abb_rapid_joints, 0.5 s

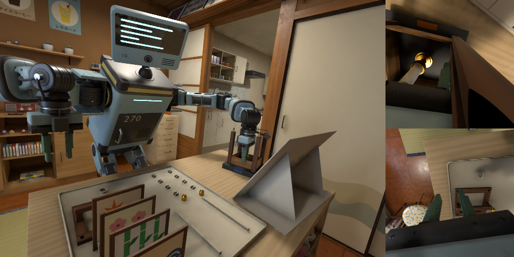R joints 109 88 -67 125 95 -98 36, 379 -424 158, 0 0 -100, -2 100 0, 36. L joints 126 35 -104 74 96 -79 -136, 623 251 69, 0 0 -100, 9 -100 0, 4. Torso joints 327. Base. Camera 957 -531 360, -64 74 -19, 74 67 9
T_ROB_R: MoveAbsJ [108.5,87.9,-66.8,124.7,95.1,-98.1,35.9], vmax, fine, tool0;
T_ROB_R: g_MoveTo 36.1;
T_ROB_L: MoveAbsJ [126.1,34.6,-104.0,74.3,96.1,-79.2,-136.1], vmax, fine, tool0;
T_ROB_L: g_MoveTo 3.9;
Set_torso [326.8];
Set_base [0.0,0.0,0.0];

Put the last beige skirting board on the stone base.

T_ROB_L: MoveAbsJ [125.5,34.5,-104.0,74.2,95.8,-78.8,-136.0], vmax, fine, tool0;
T_ROB_L: g_MoveTo 19.9;
